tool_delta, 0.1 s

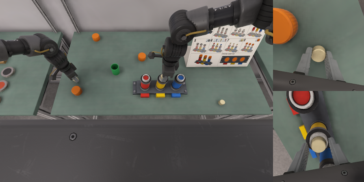R 146 568 347, 0 100 0, 8 0 100, 43. L -395 697 404, 0 100 0, -71 0 71, 28. Base. Camera 718, 0 91 41, 100 0 0

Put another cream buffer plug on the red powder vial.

R491498473500500500500 L491489469500500500472 B500500500
